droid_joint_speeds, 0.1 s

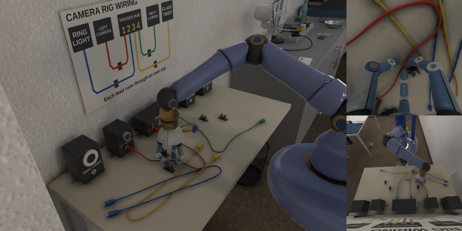R joints 21 70 67 92 -69 68 -50, 539 172 804, 0 0 -100, -39 92 0, 23, tips 0 -20 147, 17 9 146, -17 10 146. Torso joints 501. Base. Camera 72 730 1456, 53 -66 -54, -80 -60 -5

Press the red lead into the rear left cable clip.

[0.01, 0.00, 0.01, 0.00, -0.01, 0.01, 0.00, 0.83, 0.000, 0.000, 0.000, 0.000, 0.000, 0.000, 0.000, 0.000, 0.000, -0.001, 0.000, 0.000, 0.00]
